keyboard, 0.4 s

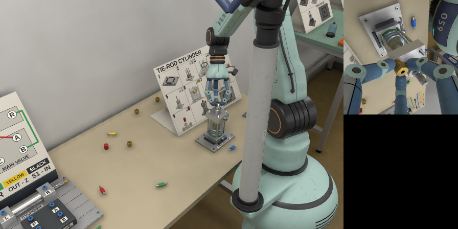R 175 752 1066, 1 88 -48, 0 -48 -88, 20, tips 0 -18 146, 16 9 147, -16 9 147. Base. Camera 916, 0 61 79, 100 0 0

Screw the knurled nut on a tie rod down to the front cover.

> f1 s1 x17 thumb 0 3 -1 index -3 -3 -2 middle 4 -2 -3
